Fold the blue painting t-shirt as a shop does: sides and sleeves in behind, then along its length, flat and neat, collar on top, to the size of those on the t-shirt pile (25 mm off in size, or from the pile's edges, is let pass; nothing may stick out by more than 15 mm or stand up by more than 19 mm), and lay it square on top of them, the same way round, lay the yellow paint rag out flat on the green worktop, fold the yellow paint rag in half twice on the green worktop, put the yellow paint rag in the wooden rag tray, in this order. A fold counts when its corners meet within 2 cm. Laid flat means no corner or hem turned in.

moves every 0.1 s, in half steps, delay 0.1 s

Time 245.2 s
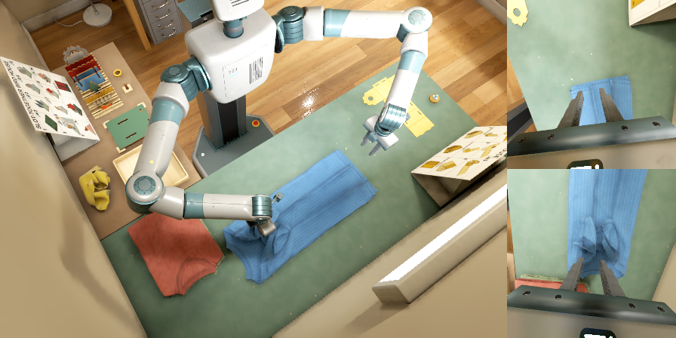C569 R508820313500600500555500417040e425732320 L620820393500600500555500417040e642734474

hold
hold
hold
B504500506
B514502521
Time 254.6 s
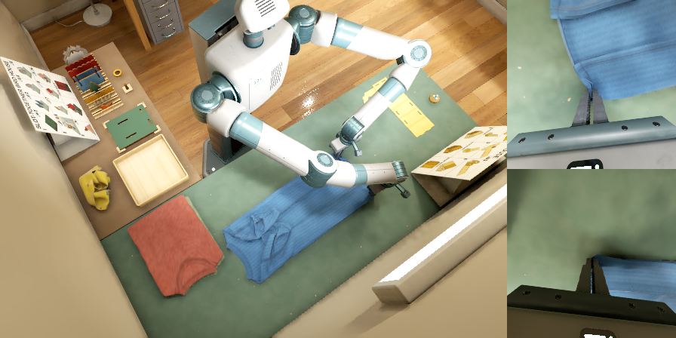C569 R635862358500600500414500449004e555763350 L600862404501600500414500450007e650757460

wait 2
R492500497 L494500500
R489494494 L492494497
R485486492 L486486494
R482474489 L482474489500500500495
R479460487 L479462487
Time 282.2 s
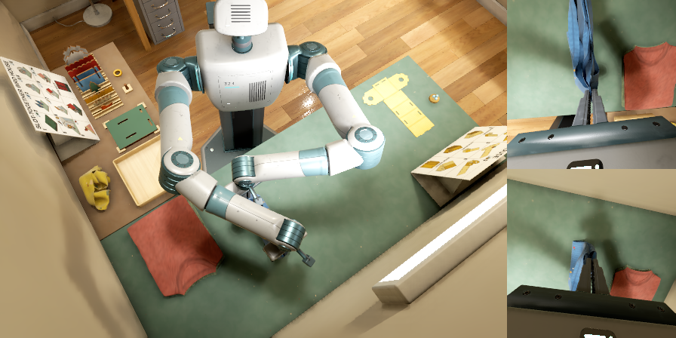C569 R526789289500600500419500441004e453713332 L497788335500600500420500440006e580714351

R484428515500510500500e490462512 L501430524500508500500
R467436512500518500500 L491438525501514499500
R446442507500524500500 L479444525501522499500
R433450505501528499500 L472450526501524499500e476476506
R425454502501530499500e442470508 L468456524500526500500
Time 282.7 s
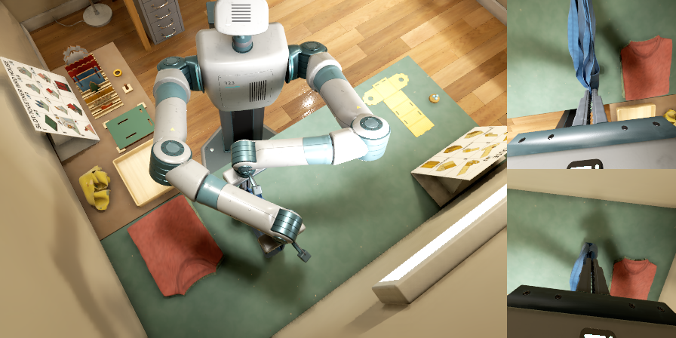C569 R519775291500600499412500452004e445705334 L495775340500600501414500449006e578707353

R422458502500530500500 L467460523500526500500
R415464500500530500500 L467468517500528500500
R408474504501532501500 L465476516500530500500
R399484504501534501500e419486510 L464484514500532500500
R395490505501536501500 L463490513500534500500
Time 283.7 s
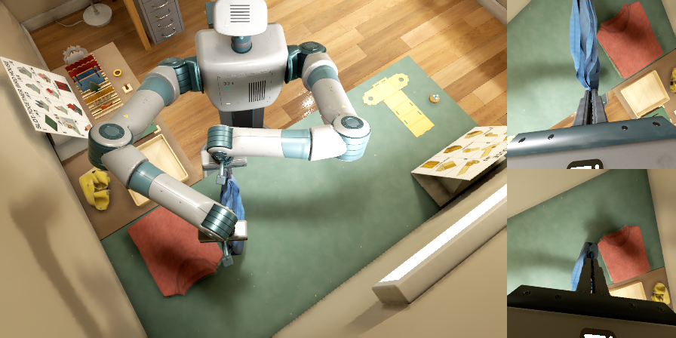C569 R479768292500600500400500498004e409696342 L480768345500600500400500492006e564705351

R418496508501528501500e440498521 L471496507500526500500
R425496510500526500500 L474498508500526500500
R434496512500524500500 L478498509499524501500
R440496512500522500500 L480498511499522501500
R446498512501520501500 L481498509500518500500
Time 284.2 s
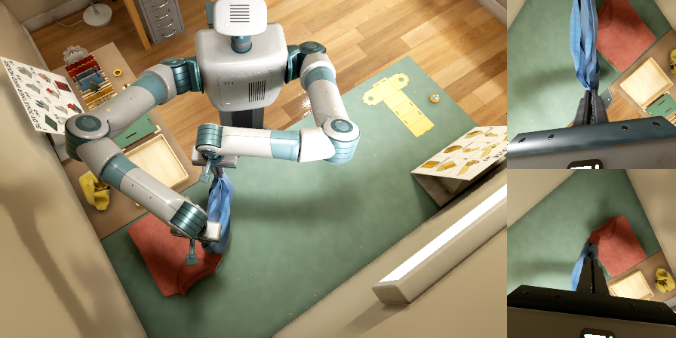C569 R462768293501600500402501518004e396696347 L474768347500600500401500510006e558707350

R453496511501518501500 L483498508500516500500
R459498511500514503500 L486498505500514500500
R467498509499512501500e478498512 L488498505500512500500
R476496509500510500500 L491496505500508500500
R483496508500508500500 L497496506500506500500
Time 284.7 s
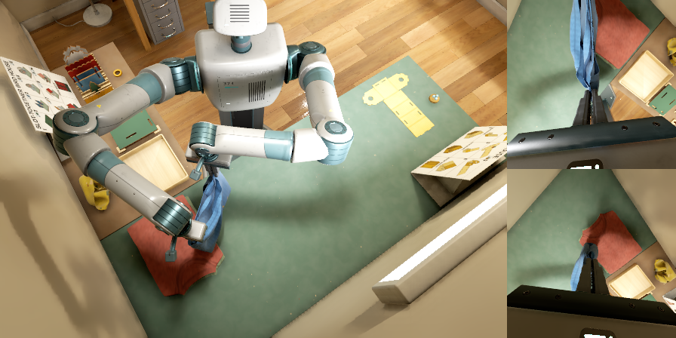C569 R453768295500600500404500528004e389695351 L470768347500600500402500520006e555708350

R490496507 L498496504
hold
hold
R500498503
hold
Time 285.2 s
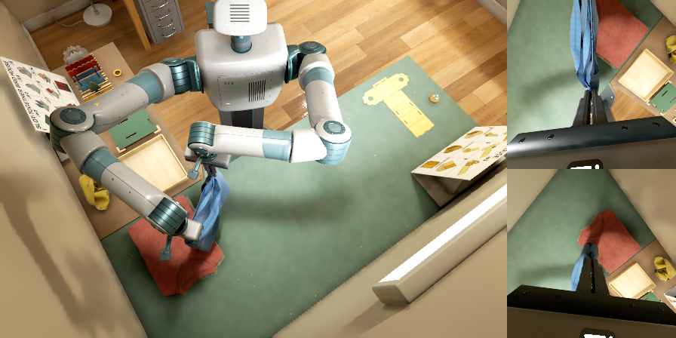C569 R452768295500600500405500530004e388695351 L470768347500600500402500521006e554708350

hold
hold
R503496503
hold
L504498504
hold
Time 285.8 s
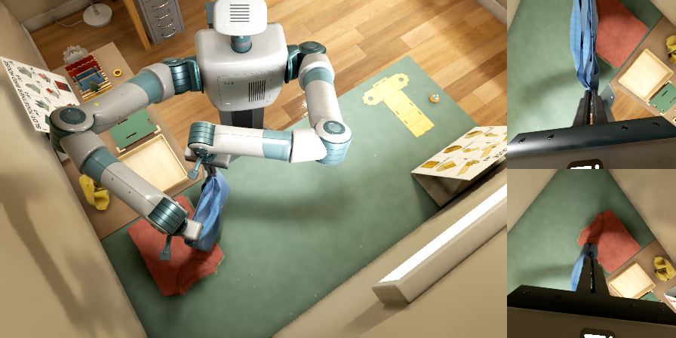C569 R451768295500600500405500530004e387695351 L470768347500600500402500521006e554708350

hold
hold
R503498503
hold
hold
hold
R503496503
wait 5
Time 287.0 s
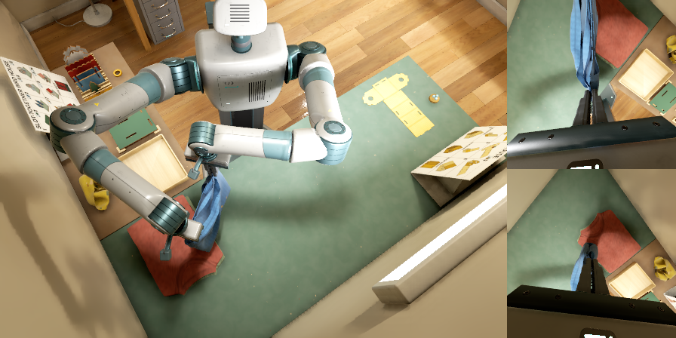C569 R452768295500600500405500530004e388695351 L470768348500600500402500521006e554708350

hold
B500500497
B500499486
B500499468
B500498453
B500498446
B500497450
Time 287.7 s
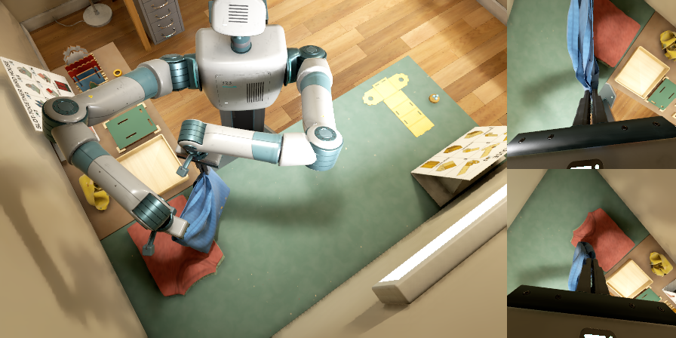C569 R435768300500600500408500540004e374695365 L458768350500600501405500531006e539708343

B500498462
B500499480
hold
hold
hold
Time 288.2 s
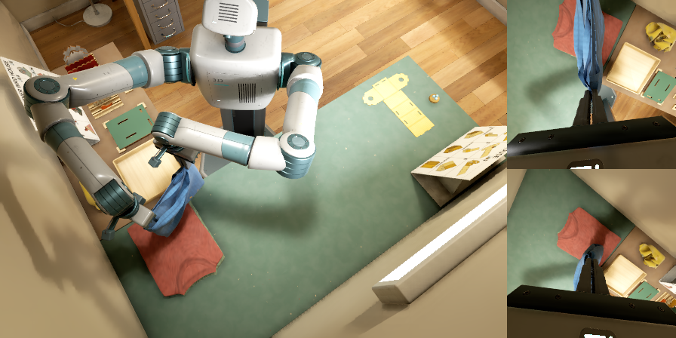C569 R420768306500600500412500548004e368695373 L448768354500600500408500540006e531708339

hold
hold
hold
hold
hold
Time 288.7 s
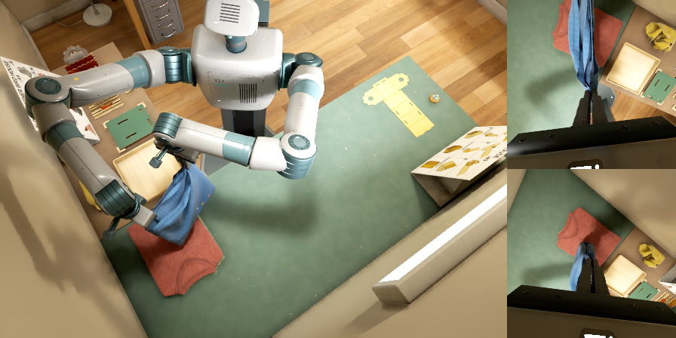C569 R419768306500600500412500548004e368695374 L447768354500600500408500540006e531708339

hold
hold
hold
hold
hold
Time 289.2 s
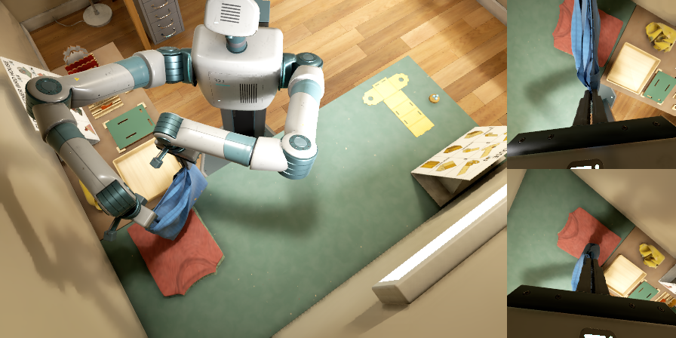C569 R419768306500600500412500548004e368695373 L447768354500600500408500540006e531708339

hold
hold
hold
hold
hold
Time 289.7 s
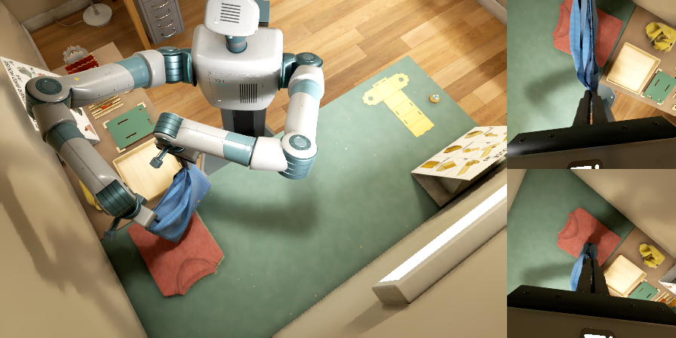C569 R420768306500600500412500548004e368695373 L448768354500600500408500540006e531708339

hold
hold
hold
hold
hold
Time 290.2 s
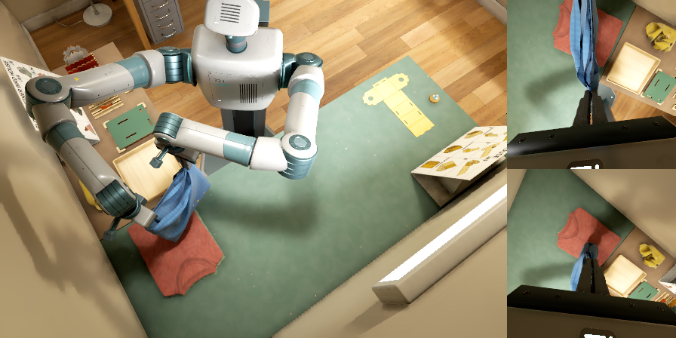C569 R420768306500600500412500548004e368695373 L447768354500600500408500540006e531708339

hold
hold
hold
hold
hold
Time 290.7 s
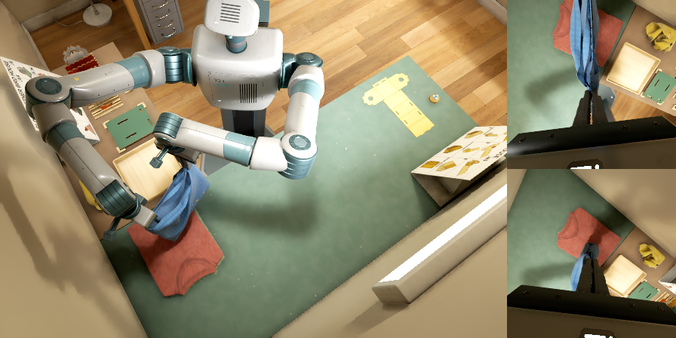C569 R420768306500600500412500548004e368695373 L447768354500600500408500540006e531708339

hold
hold
hold
hold
hold
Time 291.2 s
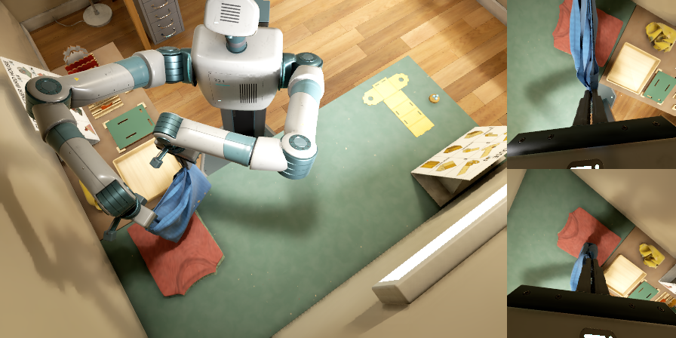C569 R420768306500600500412500548004e368695373 L447768354500600500408500540006e531708339

hold
hold
hold
R500498503 L501498501
R496498504500502500500 L499498501500502500500
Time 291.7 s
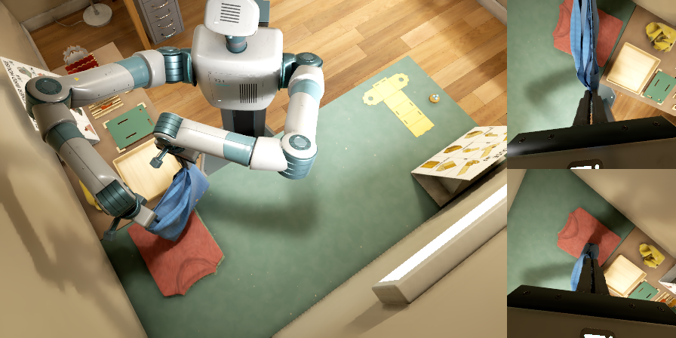C569 R420768306500600500412500548004e368695374 L447768354500600500408500540006e531708339

R487498507500504500500 L496500501500504500500
R480500511500508500500 L490500501500508500500
R470500512500510500500 L483500499500510500500
R463502513500512500500 L479500498499512501500
R456502514500514500500 L475500496499514501500
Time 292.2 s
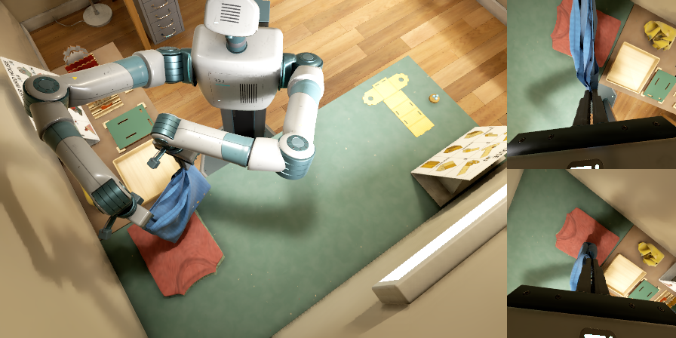C569 R415768307500600500414500552004e364696376 L445768353500600501410500544006e528709340

R447502517499516501500 L472500496499518501500
R441502519499518501500e466508529 L468500495500520500500
R437502520500520500500 L466502496500520500500
R438504519500522500500e462522527 L465504495499520501500
R440506518500522500500e460534521 L468506495499520501500
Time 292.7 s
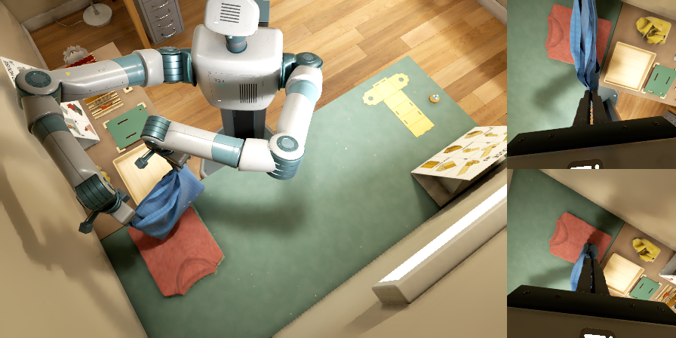C569 R403769311500600500422500562004e356699383 L438769352500600501417500555006e521711340

R444508516500520500500 L469508493497520500500
R450508519500518500500 L475510493500520500500
R455510520501516501500 L477514496500518500500
R460510521500514503500 L480514496499516501500
R464512517500512503500 L483512497499514501500
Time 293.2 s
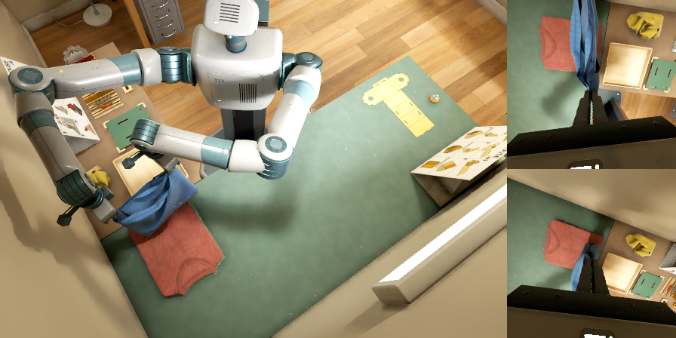C569 R391772314500600500431500573004e348704389 L431772350500600501425500567006e515714341

R468512516500512500500 L485512498499514501500
R471510513500512500500 L487510498500512500500
R476508512500510500500 L489510500500510500500
R480506511500508500500 L490506501500510500500
R484504509500506500500e488518505 L493506501499508501500
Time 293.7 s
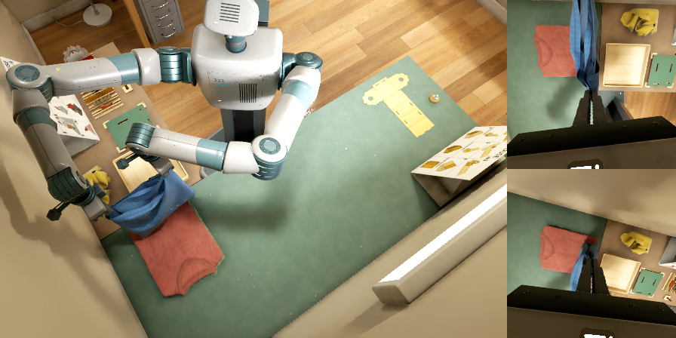C569 R384775317500600500437500578004e344707393 L428774349500600500432500573006e512716341

R486502508500506500500 L494504503499506501500
R488502505e490524498 L496502501500504500500
R493500504500504500500 L499500501500504500500
R497500506 L499500501
hold
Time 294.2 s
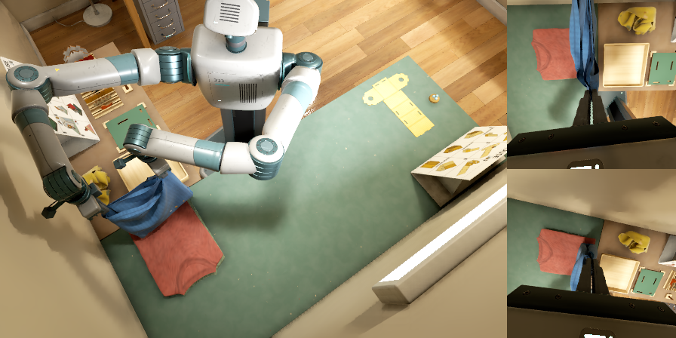C569 R381776318500600500440500580004e342710394 L426775349500600500435500576006e510717342

R501498504 L503498503
hold
hold
hold
hold
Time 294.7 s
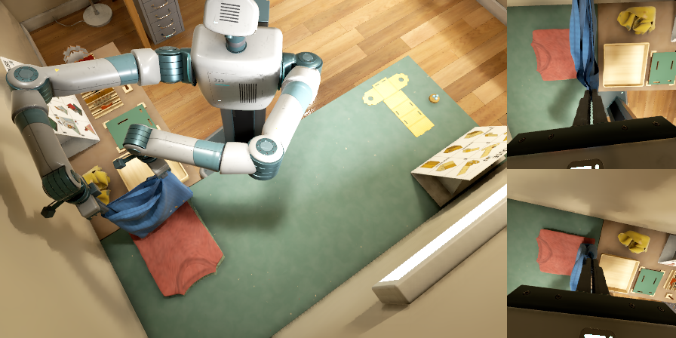C569 R381776318500600500440500580004e342711394 L426776349500600500435500576006e510717342

hold
L503498503
hold
R501496501 L500498503
R499496501 L497498503
R493496501 L494498503
R486498502 L489498502
R481500504 L483498502
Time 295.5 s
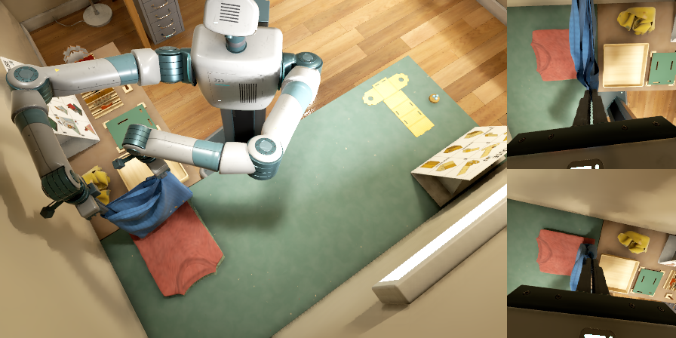C569 R380776318500600500440500580004e341711394 L425776349500600500435500576006e509717342

R476500503 L477498502
R476500503 L476500503
R477500502 L477502502
R483502502 L483504502
R489504502 L489506502
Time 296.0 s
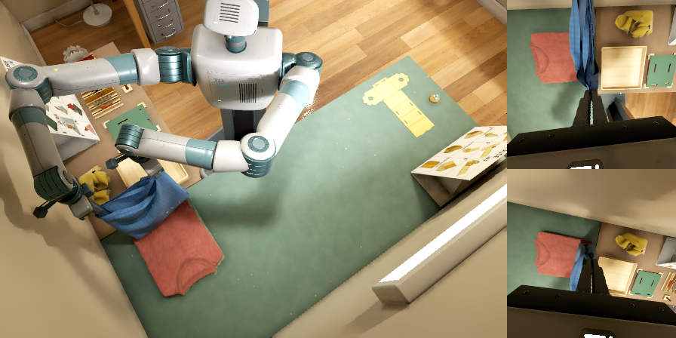C569 R374776318501600500440500580004e340713396 L420776349500600500435500576006e504718344

R494506503 L494508503
R499508501 L497510503
R500512500 L500512500
R501514499 L501514499
R504516496 L504516496
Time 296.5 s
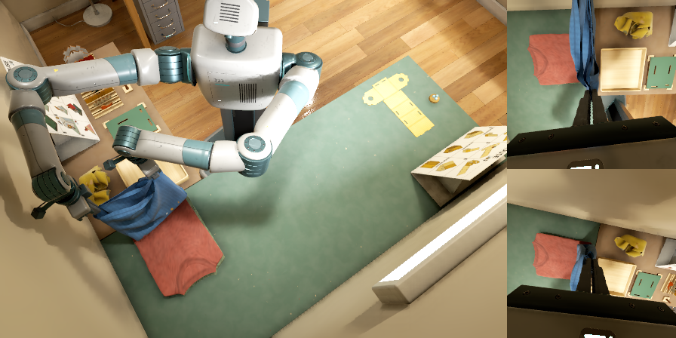C569 R373779318500600500440500580004e339714396 L418779349500600500435500576006e503720344

R510518493 L509520492
R515520486 L515522486
R519522479 L519524479
R527524470 L525524474
R534528463 L531524469
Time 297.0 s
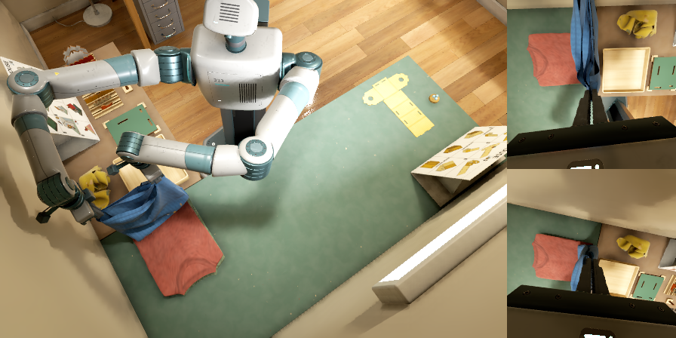C569 R375784315500600500440500580004e341715392 L420784346500600500435500576006e506723342

R538528459e531498452 L535526464
R540530458 L538528462
R540528458 L541530456
R540530458 L541534456
R540532455 L541536453
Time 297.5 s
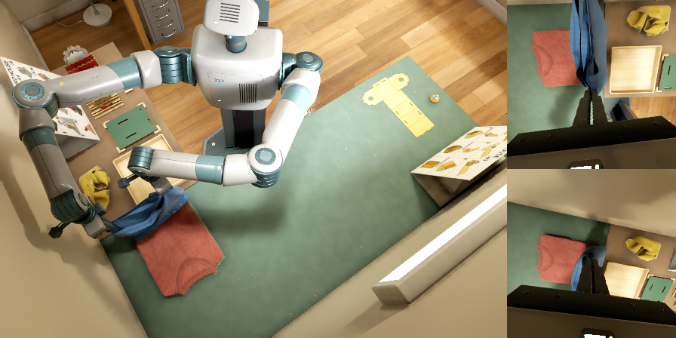C569 R382791305500600500440500580004e348715381 L427790337500600500435500576006e513727338

R541538453 L541538453
R541540451 L543540452
R544540451 L544542453
R543538452 L543538458
R540534458 L540536463
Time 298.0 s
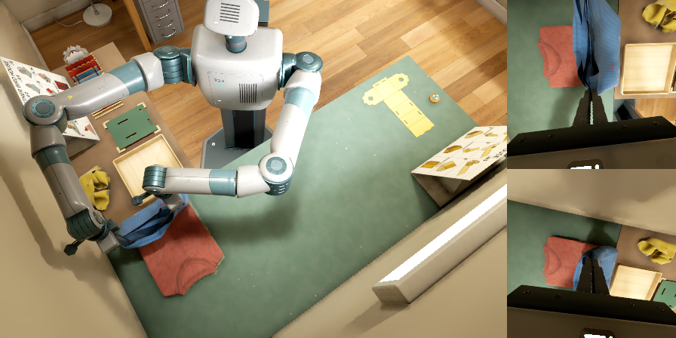C569 R391799294500600501440500580004e357719370 L436799326500600500435500576006e522733334

R534528466e538514459 L534528469
R528522474 L526522475
R519514482 L519516482
R515508489 L513510488
R509504495 L509504492
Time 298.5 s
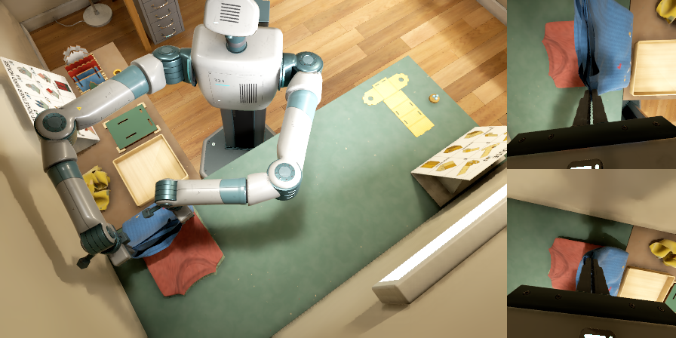C569 R397805287500600500440500580004e362721364 L442805320500600500435500576006e526737332

L506500497
hold
hold
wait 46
R504500499 L504502499
R509506495 L509506495
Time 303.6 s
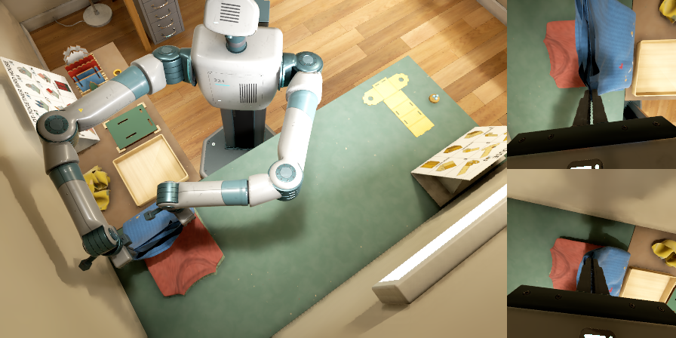C569 R397806287500600500440500580004e363722363 L442806319500600500435500576006e527737332

R517514486 L515516486
R523524478 L521524478
R531534471 L531534469
R535542464 L537540463500498500500
R540546458 L541546459
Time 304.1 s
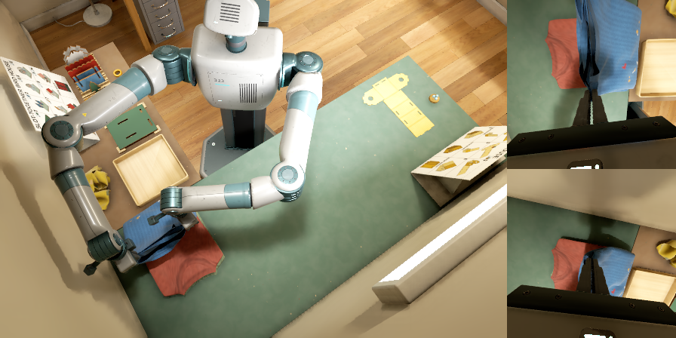C569 R401811282500600500440500580004e368726358 L446811314500600500435500576006e530741331

R541550456 L543548458
R541552459 L543552458
R538552462e559540458 L540552460
R535552464 L537552463500498500500
R532554464 L534552466
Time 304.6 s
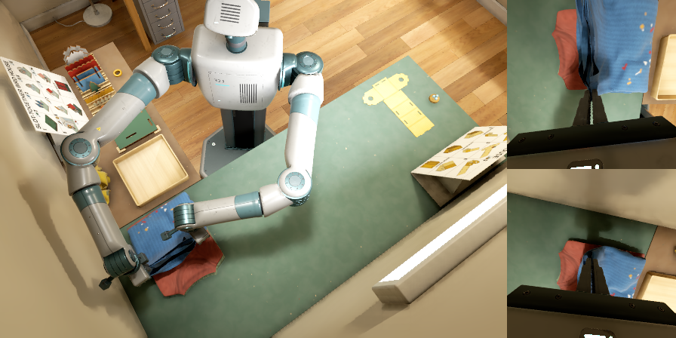C569 R409822273500600501440500580004e380734349 L454822305500600500434500575006e536748330

R531554466 L532552467
R528554468 L531554466
R526550473 L529550470497500500500
R524548475 L526548475
R522542480 L522542482
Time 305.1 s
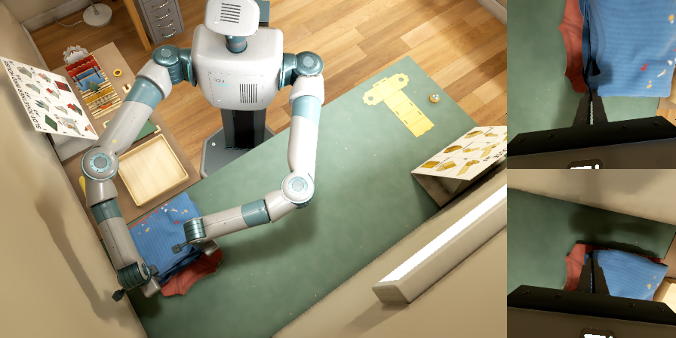C569 R415834265501600501440500580004e390744343 L460834297500600500433500575006e539755330

R519538485 L516538485500498500500
R515532489 L512534489500498500500
R512528492 L510528493
R509522495 L509522495
R507516496 L509516495
